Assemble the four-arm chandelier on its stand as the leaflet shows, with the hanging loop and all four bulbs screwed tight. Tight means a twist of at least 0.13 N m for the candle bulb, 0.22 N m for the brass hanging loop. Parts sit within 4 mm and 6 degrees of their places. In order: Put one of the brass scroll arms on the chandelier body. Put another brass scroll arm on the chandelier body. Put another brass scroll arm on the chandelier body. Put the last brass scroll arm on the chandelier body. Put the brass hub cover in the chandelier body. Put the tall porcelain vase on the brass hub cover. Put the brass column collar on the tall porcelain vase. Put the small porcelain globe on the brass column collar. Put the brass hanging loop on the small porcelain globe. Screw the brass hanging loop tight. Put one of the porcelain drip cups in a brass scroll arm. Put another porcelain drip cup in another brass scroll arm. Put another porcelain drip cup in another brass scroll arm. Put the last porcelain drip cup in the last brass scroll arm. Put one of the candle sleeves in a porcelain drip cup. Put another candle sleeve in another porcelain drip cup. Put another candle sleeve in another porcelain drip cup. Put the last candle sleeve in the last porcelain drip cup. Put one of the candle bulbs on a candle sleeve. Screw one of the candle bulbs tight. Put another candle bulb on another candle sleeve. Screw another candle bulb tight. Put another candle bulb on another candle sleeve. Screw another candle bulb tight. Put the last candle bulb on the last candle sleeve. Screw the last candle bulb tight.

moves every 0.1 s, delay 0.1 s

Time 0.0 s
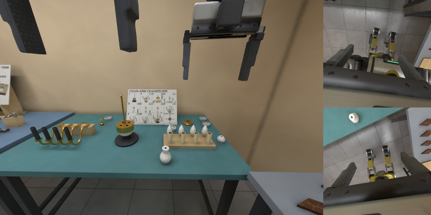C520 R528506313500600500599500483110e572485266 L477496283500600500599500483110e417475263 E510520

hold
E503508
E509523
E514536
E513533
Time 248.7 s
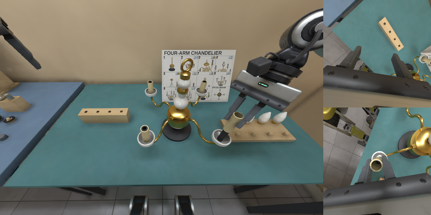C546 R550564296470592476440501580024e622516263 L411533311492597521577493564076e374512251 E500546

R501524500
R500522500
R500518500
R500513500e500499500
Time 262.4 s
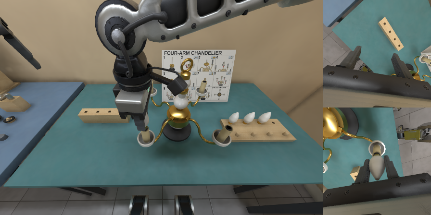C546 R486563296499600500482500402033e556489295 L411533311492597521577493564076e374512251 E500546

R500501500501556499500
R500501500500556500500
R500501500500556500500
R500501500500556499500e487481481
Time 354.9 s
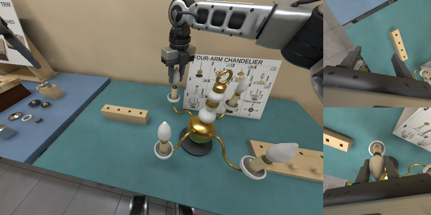C546 R514563350500600500591500542033e569512304 L411532312492597521577493564076e374512251 E500546

R500500500500519500500
R500500500500534499500
R500500500500547499500
R500500500500553500500e498493499
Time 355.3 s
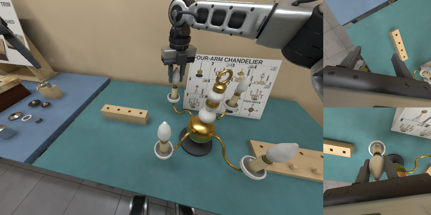C546 R514563350500600500599500514033e569511303 L411532311492597521577493564076e374512251 E500546

R500500500500554499500
R500500500500554499500
R500500500500554499500
R500500500500554499500
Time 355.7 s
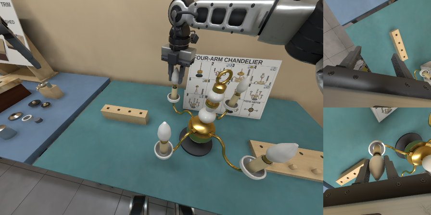C546 R514563350500600500578500437033e568509303 L411532311492597521577493564076e374512251 E500546

R500500500500554499500e497493498
R500500500500554499500
R500500500500554500500
R500500500500554500500e499493497
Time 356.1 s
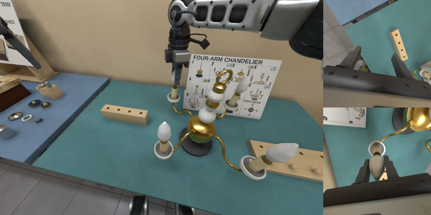C546 R514563350501600500507500400033e568506302 L411532311492597521577493564076e374512251 E500546

R500500500500554500500
R500500500500554500500
R500500500500554500500
R500500500500554500500e497490496
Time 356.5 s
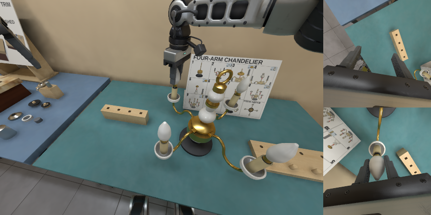C546 R514563350500600499431500427033e567503301 L411532311492597521577493564076e374512251 E500546

R500500500501554500500
R500500500501554500500
R500500500500555500500
R500500500500555500500
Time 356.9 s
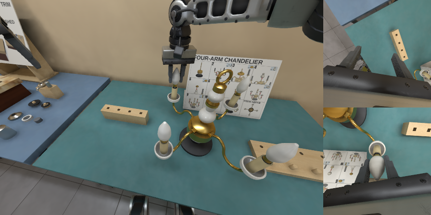C546 R514563350500600500400500501033e566500300 L411532311492597521577493564076e374512251 E500546

R500500500501554500500
R500500500500554500500
R500500500500554500500e492489495
R500500500501554500500
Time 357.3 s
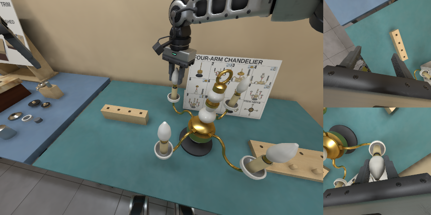C546 R514563350500600500434500575033e564496299 L411532311492597521577493564076e374512251 E500546

R500500500500554500500e497497499
R500500500500554500500
R500500500501550500500
R500500500500531500500
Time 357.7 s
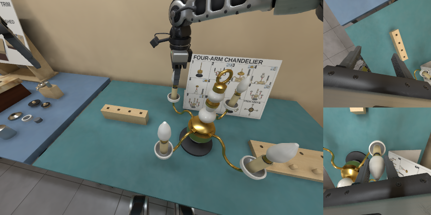C546 R514563350500600500510500599033e561493297 L411532311491597521577493564076e374512251 E500546

R500500500500511500500
hold
hold
R500500500500496500514
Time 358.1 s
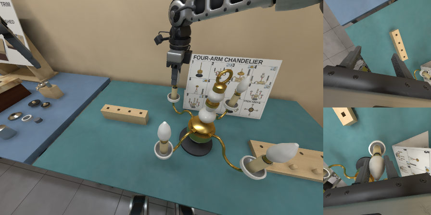C546 R514563350500600500537500593033e560492297 L411532311491597521577493564076e374512251 E500546

R500500500500488500512
R500500500500471500500
R500501500500455500500
R500501500500448500500
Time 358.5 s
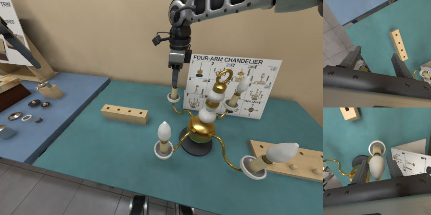C546 R514563350500600500515500599045e561493297 L411532311492597521577493564076e374512251 E500546

R500500500500446500500
R500500500500446500500
R500500500500446500500
R501500500500446500500
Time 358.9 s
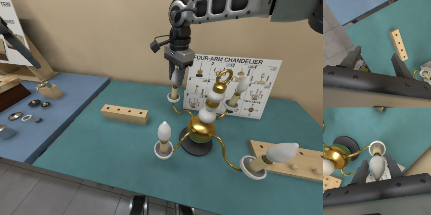C546 R514563349500600500439500579045e565498299 L411532311492597521577493564076e374512251 E500546

R501500500500446500500
R500500500500446500500
R500500500500446500500e502505502
R500500500500446500500
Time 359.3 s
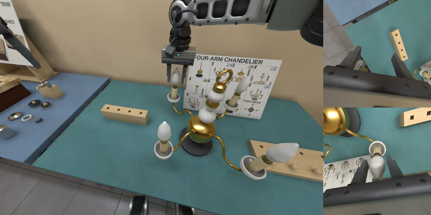C546 R514563349500600500400500509045e567502301 L411532311492597521577493564076e374512251 E500546

R500500500500446500500
R500501500500446500500
R500500501500446501500
R500500500500446500500
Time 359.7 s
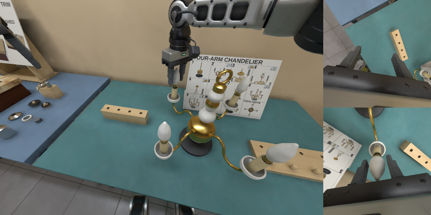C546 R514563349500600500426500432045e568505302 L411532311492597521577493564076e374512251 E500546

R500500500500447500500
R499500500500447500500e500503501
R500500500500446500500
R500500500500446500500
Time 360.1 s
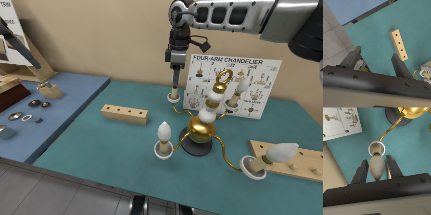C546 R514563350500600500499500400045e568507302 L411532311492597521577493564076e374512251 E500546

R500500500499446500500
R500500500500446500500
R499500499500450500460
R500500500500471500460
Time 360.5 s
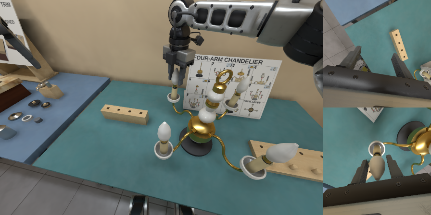C546 R514563350500600500573500432045e569510303 L411532311492597521577493564076e374512251 E500546

R500501500500497500460
R500500500500525500490
R500501500500547500490e499493498
R500501500500556500490
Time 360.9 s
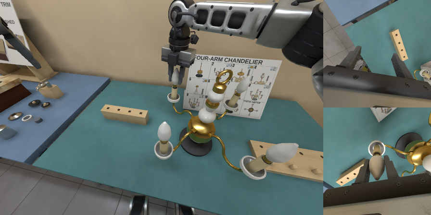C546 R514563349500600500579499438033e569511303 L411532311492597521577493564076e374512251 E500546

R500501500500556500500
R501501500500556500500
R501501500500557500500
R501501500500557500500
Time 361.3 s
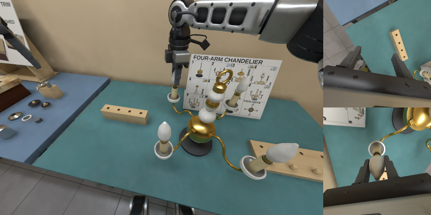C546 R514563350500600500505500400033e568508303 L411532311492597521577493564076e374512251 E500546

R501501500500556500500e498490497
R500501499500556500500
R500501499500557499500
R500501499500557500500
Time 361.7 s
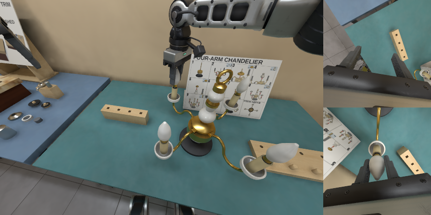C546 R514563350500600500428500431033e568504302 L411532311492597521577493564076e374512251 E500546

R501501499500556500500
R500501499500556500500
R500501499499557500500
R500501499499557500500
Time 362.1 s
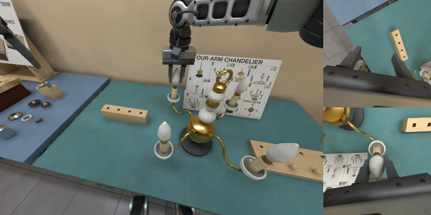C546 R514563350500600501401500510033e567501301 L411532311492597521577493564076e374512251 E500546

R500501499500556500500e494489496
R500501499500556500500
R499501499500557500500
R499501499500557500500
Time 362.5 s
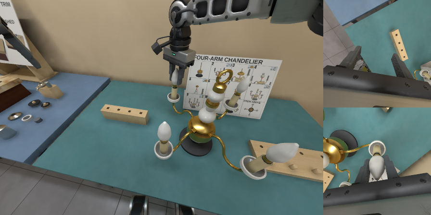C546 R514563350500600501443500582033e565497299 L411532311492597521577493564076e374512251 E500546

R499501499500556500500
R499501500500556500500
R499501500500552500500
R500500500500533500500
